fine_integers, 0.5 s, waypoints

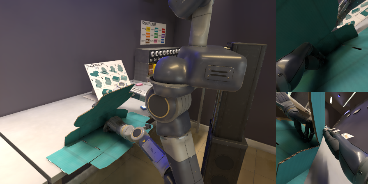R 469 -117 922, 1 54 -84, 6 84 54, 29, tips 52 105 74, 27 143 97, 4 154 102, -17 145 97, -40 122 85. L 402 -45 897, 64 -29 -71, -65 29 -71, 0, tips 13 -49 121, 22 -51 126, 4 -51 126, -12 -47 122, -27 -49 110. Base. Camera 10 665 1368, 32 -90 -31, -94 -35 4
46876,-11683,92176,-865,-30060,-8809,2883,5191,10455,7412,2717,14320,9707,413,15354,10198,-1730,14515,9713,-3984,12234,8516,40215,-4503,89687,-13958,21614,-8910,0,1328,-4906,12125,2201,-5062,12579,359,-5099,12569,-1248,-4741,12188,-2721,-4854,10951,0,0,0

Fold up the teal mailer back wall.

48220,-12044,92065,-650,-30313,-8658,3521,6337,9846,7726,2777,14379,9631,446,15331,10219,-1735,14502,9728,-3957,12265,8584,40385,-4470,88649,-14193,21601,-8710,0,1614,-4802,12190,2072,-4514,12389,421,-4694,12474,-1247,-4733,12188,-2711,-4850,10951,7,-4,6
